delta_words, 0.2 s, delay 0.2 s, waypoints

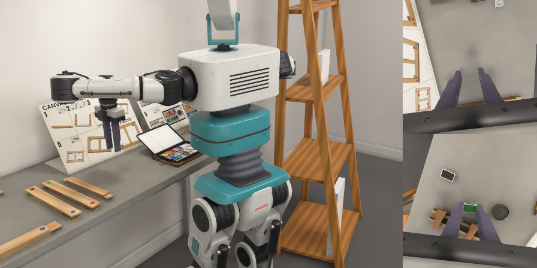R 71 701 1975, 0 100 0, -92 0 39, 29. L -370 637 1568, 0 100 0, 76 0 -65, 38. Base. Camera 745, -1 35 93, 100 4 0

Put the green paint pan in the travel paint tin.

R left 13 up 10 near 23 cw 1 close 4 L away 1 cw 1 B500500500
